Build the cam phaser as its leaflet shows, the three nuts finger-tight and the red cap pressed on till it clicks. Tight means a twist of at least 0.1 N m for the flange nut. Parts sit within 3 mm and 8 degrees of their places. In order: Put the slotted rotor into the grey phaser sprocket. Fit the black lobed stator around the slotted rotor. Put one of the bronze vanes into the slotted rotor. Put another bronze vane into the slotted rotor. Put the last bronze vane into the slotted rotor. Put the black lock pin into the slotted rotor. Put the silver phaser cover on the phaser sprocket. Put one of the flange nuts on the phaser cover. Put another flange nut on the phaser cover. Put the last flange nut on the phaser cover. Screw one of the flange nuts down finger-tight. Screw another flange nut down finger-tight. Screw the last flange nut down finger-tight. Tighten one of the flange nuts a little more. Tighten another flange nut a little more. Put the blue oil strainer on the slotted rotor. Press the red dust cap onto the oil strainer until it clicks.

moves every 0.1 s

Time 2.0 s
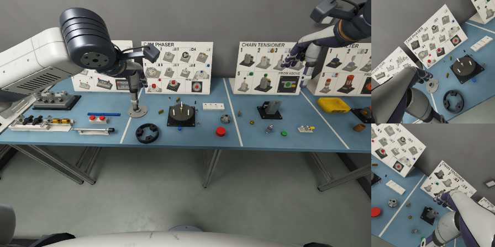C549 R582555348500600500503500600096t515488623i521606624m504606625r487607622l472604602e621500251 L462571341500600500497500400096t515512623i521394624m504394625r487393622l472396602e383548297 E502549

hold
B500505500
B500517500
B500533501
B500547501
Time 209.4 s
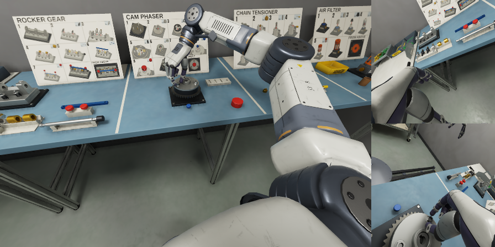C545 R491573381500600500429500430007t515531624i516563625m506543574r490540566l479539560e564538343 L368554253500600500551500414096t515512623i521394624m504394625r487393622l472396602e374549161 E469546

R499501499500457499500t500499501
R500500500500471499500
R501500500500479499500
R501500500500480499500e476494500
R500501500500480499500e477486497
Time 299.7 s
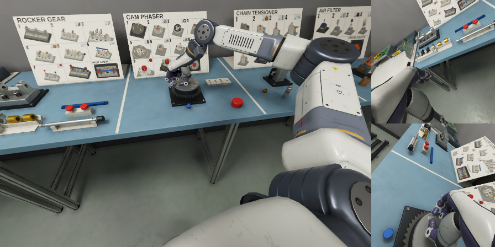C545 R491579382501600500401501516001t518535606i519558608m507544570r490540562l479540556e583536335 L368554253500600500551500414096t515512623i521394624m504394625r487393622l472396602e374549161 E469546

R500500499500503500500m500500497l500500498
R500501499500506500500i504479485m500500497r500500497l500500498
R500501499500510500500
R501501499500518500500m500500497r500501497l500501498e506493495
R501501499500525500500
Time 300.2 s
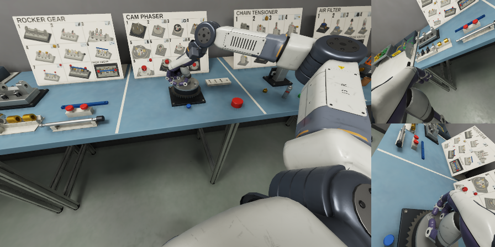C545 R491579382500600500407500536001t518535606i519558609m507544565r490541558l479540553e584535334 L368554253500600500551500414096t515512623i521394624m504394625r487393622l472396602e374549161 E469546

R501501499500529500500m500500497l500501498
R501501499500529500500
R500501499500529500500m500501498r499501499l500501499
R500501499500530499500e494488500
R500501499499530499500
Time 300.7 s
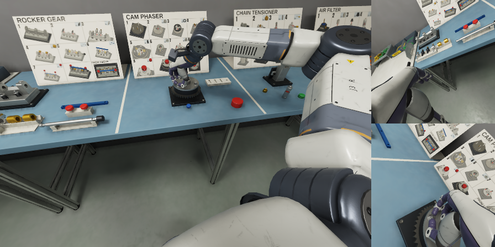C545 R492579381500600500437500578002t518535606i519558609m507545563r490542557l478542551e585530332 L368554253500600500551500414096t515512623i521394624m504394625r487393622l472396602e374549161 E469546

R500501499500530500500r500502499l500500499
R500501499500529500500e486485502
R500501499500529500500
R500501499500530499500
R500501499500529499500
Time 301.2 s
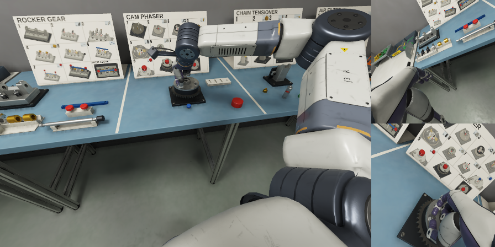C545 R492579381500600500484500599002t515535606i519558609m507545562r490543556l478542551e578524334 L368554253500600500551500414096t515512623i521394624m504394625r487393622l472396602e374549161 E469546

R500501499500522499500
R500501499500513500500
R500501500499506500500
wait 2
Rt506515492i503483489
Rt502505498i501494497
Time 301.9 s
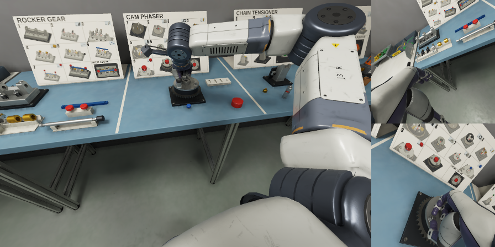C545 R492579381500600499501501600002t514534606i519558609m507545562r490543556l478542551e572522335 L368554253500600500551500414096t515512623i521394624m504394625r487393622l472396602e374549161 E469546

Rt500499500i500501500
Rt500497500i500503500
Rt500494500i500506500
Rt502492501i499508499m500499505r500498503l501499504
Rt503496500i499506499m500499506r500496505l500499503
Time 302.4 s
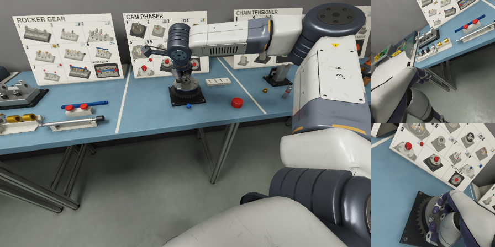C545 R492579381500600499502501600011t514528607i519564609m507545563r490543556l478541551e572522335 L368554253500600500551500414096t515512623i521394624m504394625r487393622l472396602e374549161 E469546

Rt503500500i499502499m499501507r500499505l501498506
Rm499500506r500499503l500499503
R500499500m500500505r500500502
R500497500m500499504r500500502l500500502
R500494500r500500502
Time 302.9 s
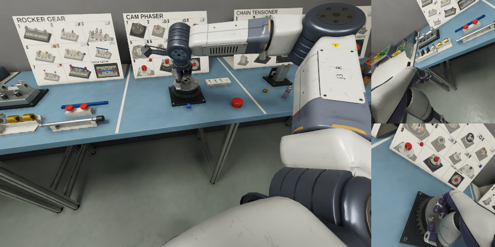C545 R492579381500600499501501600012t517528607i518566608m506544573r490540562l478540556e572522335 L368554253500600500551500414096t515512623i521394624m504394625r487393622l472396602e374549161 E469546

R500491500r500500502
R500488499r500500502l501500502
R500487499r500500502
R500491500r500500502
hold
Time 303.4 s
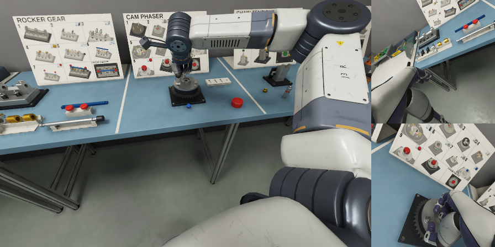C545 R492573381500600499501501600011t517529607i518566608m506544574r490541565l479539559e573520335 L368554253500600500551500414096t515512623i521394624m504394625r487393622l472396602e374549161 E469546

hold
hold
R500502501500487500500e510502497
R500504501500474500500
R500505501500468500500
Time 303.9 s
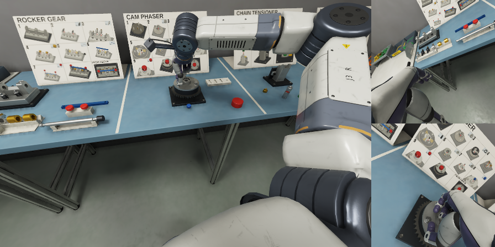C545 R492574381500600499478501598011t517529607i518566608m506544574r490541566l479539559e576522334 L368554253500600500551500414096t515512623i521394624m504394625r487393622l472396602e374549161 E469546

R500505501500468500500
R500505501500468501500
R500504500500468501500e516513496
R500504500500468501500e511512498
R500504501501470501500e507512500
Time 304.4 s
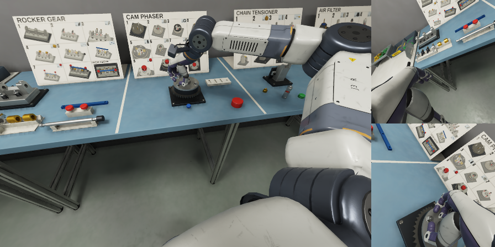C545 R491576381500600499428501570011t517529607i518566608m506544574r490541566l479539559e585529332 L368554253500600500551500414096t515512623i521394624m504394625r487393622l472396602e374549161 E469546

R500507501501477500500e504510501
R500508500500485500500e500507502
R500505500500493500500e500504501
Re501502500
hold
hold
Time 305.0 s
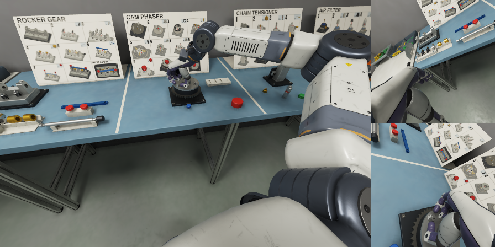C545 R491579381501600500416500555011t517529607i518566608m506544574r490541566l479539559e586532333 L368554253500600500551500414096t515512623i521394624m504394625r487393622l472396602e374549161 E469546

Rt500505500i500495500
hold
Ri500495500
Ri500495500
Rt500497500i501495500
Ri500499500
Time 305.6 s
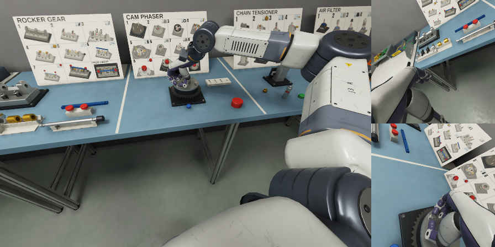C545 R491579381500600500416500555005t517531607i518559609m506544574r490541566l479539559e586532333 L368554253500600500551500414096t515512623i521394624m504394625r487393622l472396602e374549161 E469546

Rt501506496i501493496m500500499r500500499l500500499
Rt502515492i503486491m500500497r500500497l500500497
Rt502520489i504482487
Rt502518490m500500497r500500497
Rt502520489i504480487m500500497r500500497l501501498
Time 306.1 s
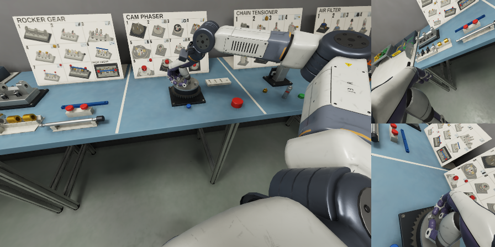C545 R491579381501600500417500555002t518534605i518559608m506544570r490540562l479540557e586532333 L368554253500600500551500414096t515512623i521394624m504394625r487393622l472396602e374549161 E469546

Rm500500497l501501498
R500501500500502500500m500500497r500500497l501501498
R500501499500506500500m500500497l500500498
R500501499500511500500i504480485m500500497r500501497l500500498
R500501499499518500500
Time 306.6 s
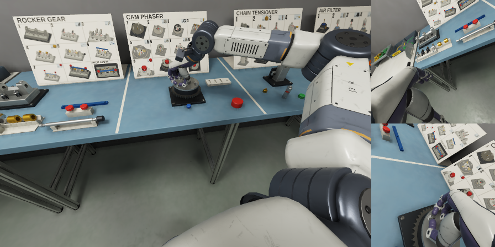C545 R491579381500600500423500564002t516534606i519559608m506544566r490541558l479540553e586532332 L368554253500600500551500414096t515512623i521394624m504394625r487393622l472396602e374549161 E469546

R500501499499525500500m500500497r500501498l500501498
R501501500500529500500e492487500
R501501500500529500500t505519488i504480486m500501498r499501498
R500501499500529499500
R500501499500529499500
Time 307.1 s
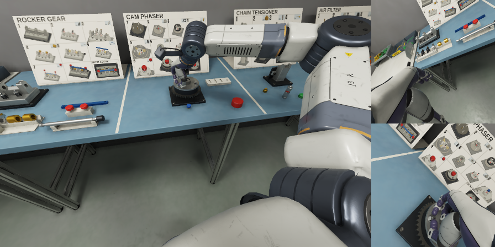C545 R492578381500600499465501594001t514535606i519558608m506545563r490542556l478541551e581526333 L368554253500600500551500414096t515512623i521394624m504394625r487393622l472396602e374549161 E469546

R500501499500530500500
R501501499500528500500e479488505
R501501499500521500500
R501501499500513499500
Rt509519488r500501500l500500499
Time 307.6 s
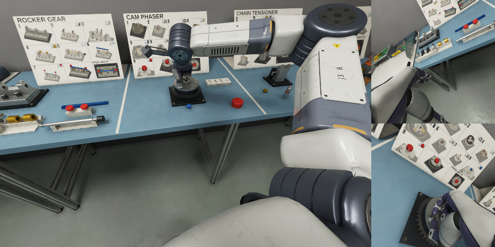C545 R492579381500600500500500600001t512535606i519558608m506545563r490542556l478541551e573522335 L368554253500600500551500414096t515512623i521394624m504394625r487393622l472396602e374549161 E469546

R501501499499503500500
hold
hold
Rt508515492i502485490
Rt503505497i501494497
Rt500499500i500501500
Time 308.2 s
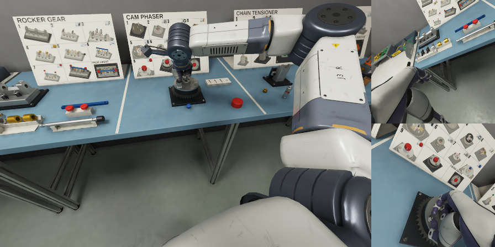C545 R492579381500600500502500600001t513535606i520558608m506545563r490543556l478541551e572522335 L368554253500600500551500414096t515512623i521394624m504394625r487393622l472396602e374549161 E469546

Rt499496500i499503500
Rt499494500i499505500
R500501500t502492502i499508500m500499505r500498503l501498502
Rt504496501i499506500m500498507r500497504l501498505
Ri498503500m500498508r500498506l500499504
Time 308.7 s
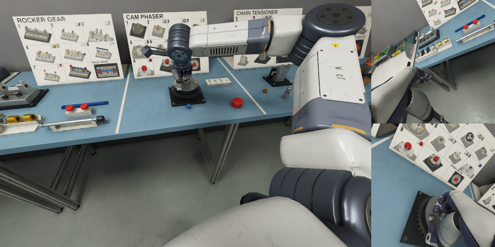C545 R492579381500600499502501600012t514527607i519566608m506543567r490541559l478540553e572522335 L368554253500600500551500414096t515512623i521394624m504394625r487393622l472396602e374549161 E469546

Rt503501500i499500500m500500506l500499506
R500499500m500501504
R500497500m500501503r500500502l501500504
R500494500r500500502l501500502
R500491500r500500502
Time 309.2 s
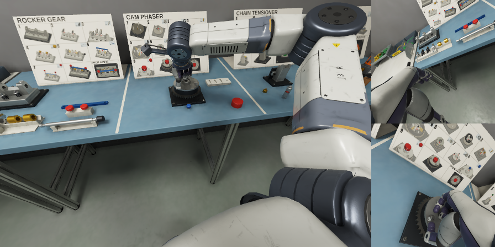C545 R492578381500600499502501600012t517528607i518566608m506543574r490540564l479539559e573522335 L368554253500600500551500414096t515512623i521394624m504394625r487393622l472396602e374549161 E469546

R500488500r500500502
R500487500
R500491500
R500497500
hold
hold
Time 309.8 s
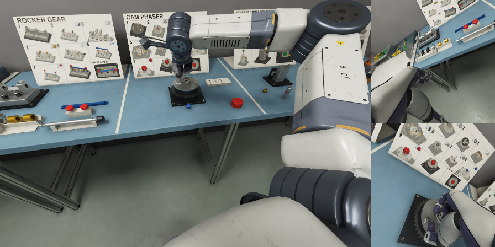C545 R492573381500600499502501600011t517528607i518566608m506543574r490540566l479539560e573520335 L368554253500600500551500414096t515512623i521394624m504394625r487393622l472396602e374549161 E469546

hold
R500501500500487500500
R499503501500475500500e520508495
R500504501500469500500
R500504501500469500500
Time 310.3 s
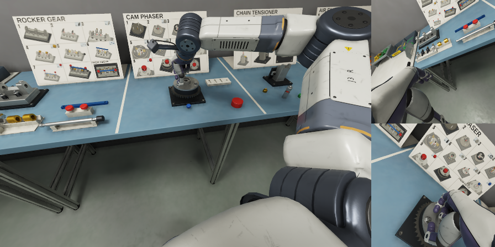C545 R491574381501600499468501595011t517528607i518566608m506543574r490540566l479539560e578523333 L368554253500600500551500414096t515512623i521394624m504394625r487393622l472396602e374549161 E469546

R500504501500469500500
R499504501500469501500
R499504501500469501500
R500504501500469501500e508510499
R500503501500469500500
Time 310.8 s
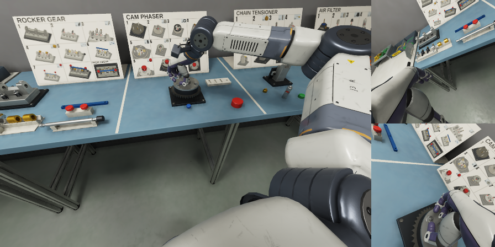C545 R491577381500600499423501563011t517528607i518566608m506543574r490540566l479539560e585530332 L368554253500600500551500414096t515512623i521394624m504394625r487393622l472396602e374549161 E469546

R500503500501471500500
R500506500501478501500
R500508500500487501500
R500505500500494500500
R500502500
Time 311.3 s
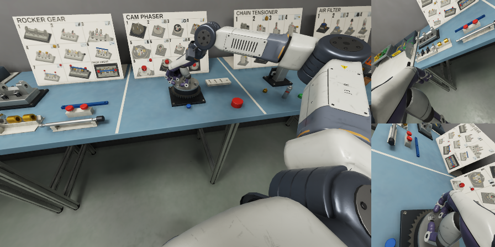C545 R491579381500600500408500540011t517528607i518566608m506543574r490540566l479539560e585534333 L368554253500600500551500414096t515512623i521394624m504394625r487393622l472396602e374549161 E469546

hold
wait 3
Rt500505500i500495500
hold
Ri501495500
Ri501494499
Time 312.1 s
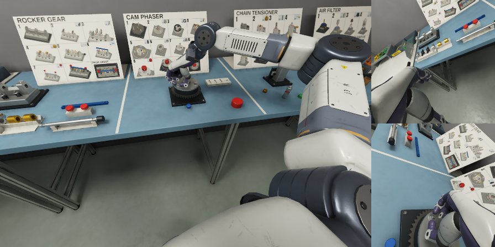C545 R491579381500600500408500540005t517533607i518562608m506543574r490540566l479539560e585535334 L368554253500600500551500414096t515512623i521394624m504394625r487393622l472396602e374549161 E469546

Ri501494500
Rt500498500i500495500
Rt501501498i500497498
Rt502511493i502490493m500500497r500500498l500501498
Rt503518489i504484488r500500497l501500497
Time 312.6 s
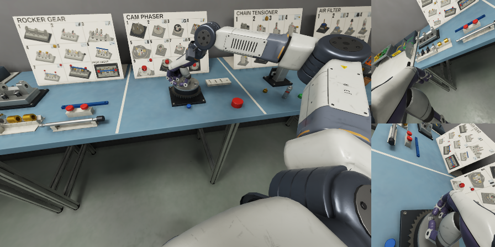C545 R491579381500600500408500540002t517533606i518558608m506543573r490540565l479539559e585534334 L368554253500600500551500414096t515512623i521394624m504394625r487393622l472396602e374549161 E469546

Rt502518489i504482487m500500497
Rt502518491i504481488m500500497r500500497l501501497
R501499500500502500500t503520489i505480486m500500497r500500497l501500497
R501500499499505500500m500500497
R501500500499508500500i505479485m500500497r500501497l500500498
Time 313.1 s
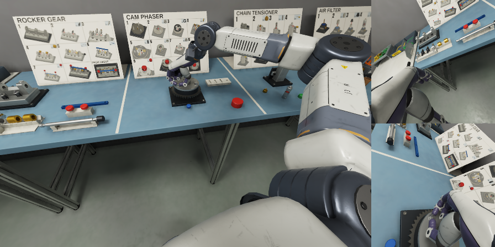C545 R491579381500600500409500542001t517535606i518558608m506544568r490540560l479539555e586534333 L368554253500600500551500414096t515512623i521394624m504394625r487393622l472396602e374549161 E469546

R501500500500513500500t503519488m500500497l500500498
R501500500500520499500e500490497
R501500500500525500500m500500497r500501498l500501498
R501501500500527500500
R501501499500527500500
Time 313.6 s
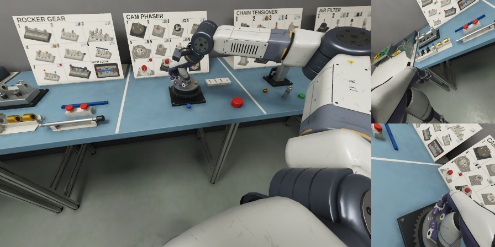C545 R491579381500600499430500571002t515534606i518558609m506544564r490542557l479540552e585530332 L368554253500600500551500414096t515512623i521394624m504394625r487393622l472396602e374549161 E469546

R501501499500527499500m500501499r500501499l500501499
R500501499500523499500
R499500498500516500500e492491501
R499500498500508500500
hold
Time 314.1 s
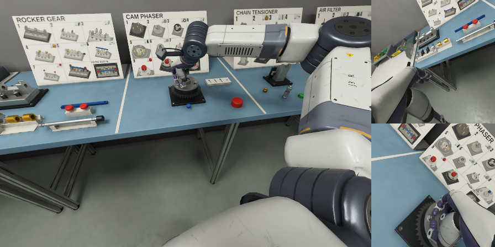C545 R492579381500600500458500591001t515534606i518557608m506545563r490542556l478541551e582526333 L368554253500600500551500414096t515512623i521394624m504394625r487393622l472396602e374549161 E469546

hold
Rt505515492i504485490
Rt502505497i501494497
Rt500499500i500501500
R498501499500500500500t500496501i500503500
Rt500494502i499505500
R499500499t502491501i499509499m500499505r500499502l500500503
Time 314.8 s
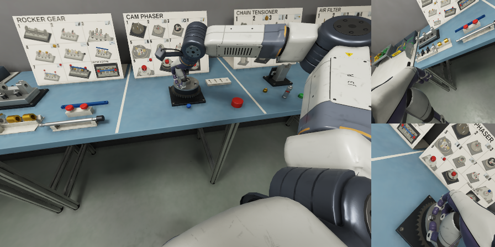C545 R492579381500600500459500591008t514530608i518561608m506545563r490542556l478541551e582526333 L368554253500600500551500414096t515512623i521394624m504394625r487393622l472396602e374549161 E469546

Rt502495500i499507499m500500506r500498506l500499503
Rt503499499i500504500m500500507r500500505l501498506
Rt502502499m500500506r500499503l500499504
R500499500i500499500m500499505r500500502l500500503
R500498500r500500502l500500502
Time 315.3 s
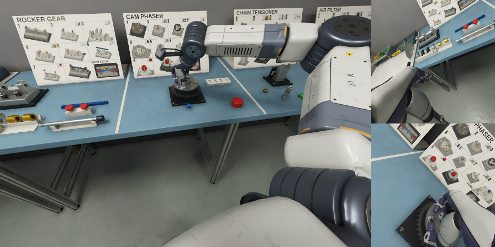C545 R492578381500600500458500591012t517528606i517566608m506543573r490541562l478540557e582526333 L368554253500600500551500414096t515512623i521394624m504394625r487393622l472396602e374549161 E469546

R500494500m500500502r500500502
R500491500r500500502
R500488500r500500502l501500501
R500488500
R500491500r500499501
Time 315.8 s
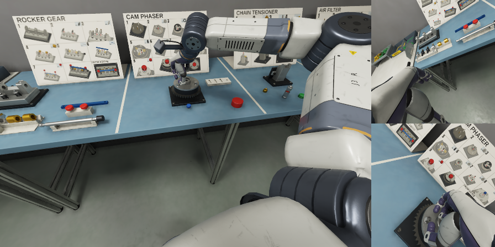C545 R492573381500600500459500591012t517528606i517566608m506544574r490541565l479540559e582525333 L368554253500600500551500414096t515512623i521394624m504394625r487393622l472396602e374549161 E469546

Rr500499501
hold
hold
R499503500500486500500
R499505500500473500500
R500506502500468500500e510512499
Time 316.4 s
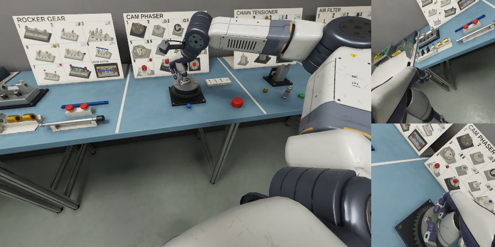C545 R491574381500600500442501582012t517528606i517566608m506544574r491540566l479540559e584527332 L368554253500600500551500414096t515512623i521394624m504394625r487393622l472396602e374549161 E469546

R500506502500467500500e507510500
R499506501500467500500
R499506500500469501500
R500508501500476501500
R501509501500484500500
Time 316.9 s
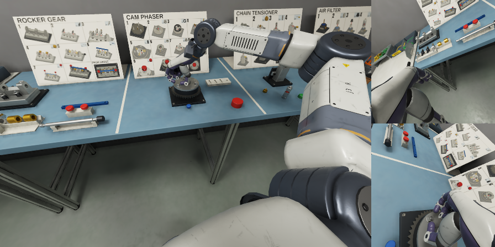C545 R491578381500600500408500540012t517528606i517566608m506544574r491540566l479540559e585534333 L368554253500600500551500414096t515512623i521394624m504394625r487393622l472396602e374549161 E469546

R500506500500492500500
hold
hold
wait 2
Rt500505500i501495500
hold
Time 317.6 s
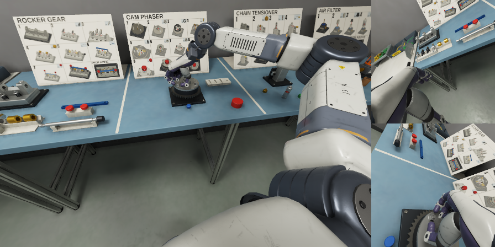C545 R491579381500600500406500534011t517529606i518565608m506544574r491540566l479540559e585535334 L368554253500600500551500414096t515512623i521394624m504394625r487393622l472396602e374549161 E469546

Ri500495500
Rt500502500i500495500
Ri500495500
Rt500496500i501495500
Rt501501498i501497498
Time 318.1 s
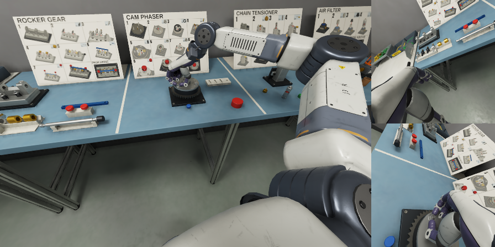C545 R491579381500600500406500534004t517532607i518558609m506544574r491540566l479540559e585535334 L368554253500600500551500414096t515512623i521394624m504394625r487393622l472396602e374549161 E469546

Rt501510494i502490493m500500497r500501498l500500498
Rt502519490i503484488r500500497
Rt502519490i504482487m500500497l500500497
Rt502520489i504480486m500500497r500500497
R501500499500501500500i504480486m500500497r500500497l501501498
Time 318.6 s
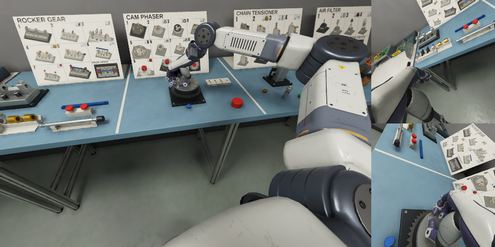C545 R491579381500600500406500534002t518534606i519558608m507544571r491540563l479540556e585535334 L368554253500600500551500414096t515512623i521394624m504394625r487393622l472396602e374549161 E469546

R501500500500503500500m500500497l501501498
R501500500500506500500m500500497r499500497l500501498
R501500500500510500500
R501501500500518500500m500500497r500501497l500500498
R501501500500526499500e501488496
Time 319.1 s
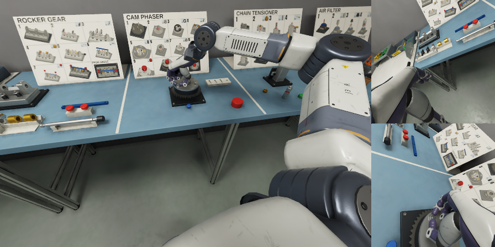C545 R491579381500600500412500548002t516534606i519558609m507544566r490540559l479541553e586534333 L368554253500600500551500414096t515512623i521394624m504394625r487393622l472396602e374549161 E469546

R501501500500530499500i505479485m500500497r500501498l500501498
R501501500500530500500
R501501500500531500500
R501501499500530500500m500501499r500501499l500500499
R500501499500530500500e485486503
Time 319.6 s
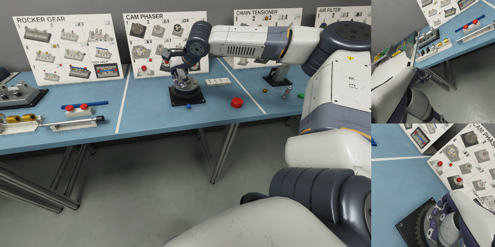C545 R492579381500600500449500586001t515534606i518558609m507544563r490541557l478542552e583528333 L368554253500600500551500414096t515512623i521394624m504394625r487393622l472396602e374549161 E469546

R499501498500530500500
R499501498500530499500t507520487r499501499
R498501498500528499500
R498501498500521500500
R497501498499513500500
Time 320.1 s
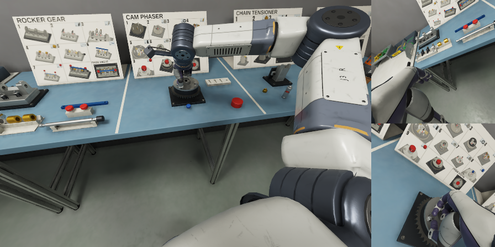C545 R492579381499600500496500600001t513535606i518557608m507545563r490543556l478542551e574523335 L368554253500600500551500414096t515512623i521394624m504394625r487393622l472396602e374549161 E469546

R497501498499506499500
Re494495500
hold
hold
Rt507515492i504485490
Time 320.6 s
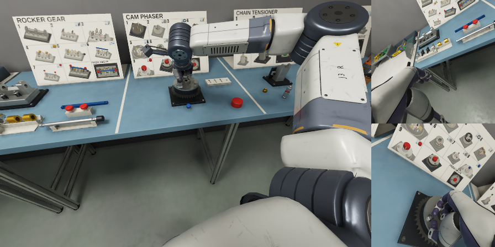C545 R492579381500600500502500600001t513535606i518557608m507545563r490543556l478542551e572521335 L368554253500600500551500414096t515512623i521394624m504394625r487393622l472396602e374549161 E469546

R496501499499498500500t502505497i501494497
R496501499500493500500t500499500i500501500
R496501499500486500500t500496501i500503500
R497501499499473500500t500494501i499505500
R498501500499462500500t503491501i499509499m500499505r500500503l501499504e526514494
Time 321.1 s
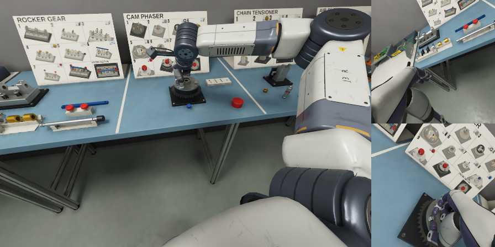C545 R492579381500600499481501598006t513532607i518560608m507545563r490543556l478542551e577524334 L368554253500600500551500414096t515512623i521394624m504394625r487393622l472396602e374549161 E469546

R500501501500455500500t503496499m500498507r500499503l500499503
R500499501500454501500t504499499i500504499m500498508r500498507l501498506
R499499501500454501500m500500506r500499504l500500503
R499499501500457501500i500499500m500501504r500500504l500500503e505513501
R499500501500471501500m500501503r500500502l500500502
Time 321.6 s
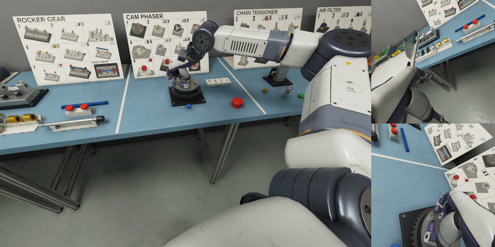C545 R491579381501600500414501551012t517528606i518566607m507543573r490541563l478540557e585532333 L368554253500600500551500414096t515512623i521394624m504394625r487393622l472396602e374549161 E469546

Rr500500502
R500499500500498501500r500500502
Rl501500501
Rt500504500i500496500r500499502l501499501
hold
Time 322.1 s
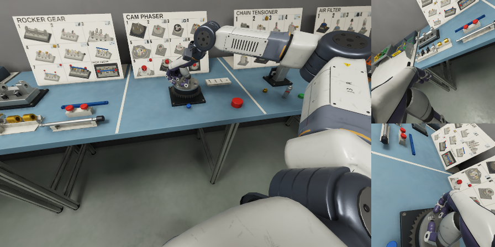C545 R491579381500600500412500547009t517530606i518564608m507543574r490540566l479539559e585533333 L368554253500600500551500414096t515512623i521394624m504394625r487393622l472396602e374549161 E469546

Rt500504500i500495500
Rt500503500i500495500
Ri500495500
Rt500502500i500495500
Rt501500499i501498499
Rt501508495i502491494m500500498r500501498l500501498
Rt502516491i503484489m500500497r500500497l501500497
